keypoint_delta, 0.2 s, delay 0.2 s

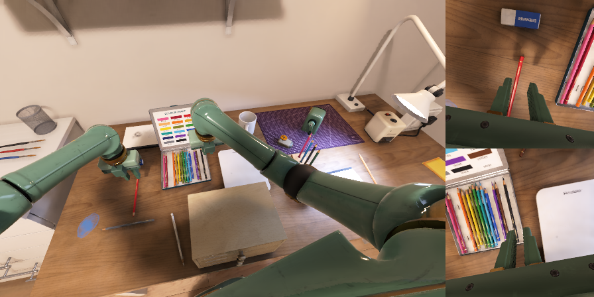R -53 503 410, -5 97 23, 97 0 22, 12. L -328 566 344, -1 100 5, 98 0 19, 26. Base. Head -22 50. Camera 626, 0 77 64, 100 0 0

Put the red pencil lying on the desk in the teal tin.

R500500500 L496502510502500486503500485 B500500500
